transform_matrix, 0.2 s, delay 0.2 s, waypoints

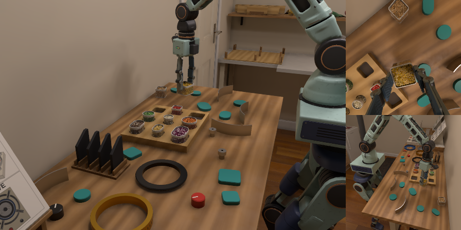R 536 -113 113, 1 -1 -100, -36 -93 0, 53. Base. Camera 149 1008 496, 33 -85 -41, -93 -37 0
matrix: 0.932 -0.362 0.006 0.536 -0.362 -0.932 -0.006 -0.113 0.008 0.004 -1.000 0.113; gripper: 0.053
base: 0.000 0.000 0.000

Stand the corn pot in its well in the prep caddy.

matrix: 0.990 -0.138 -0.003 0.488 -0.138 -0.990 0.004 -0.044 -0.003 -0.003 -1.000 0.117; gripper: 0.043
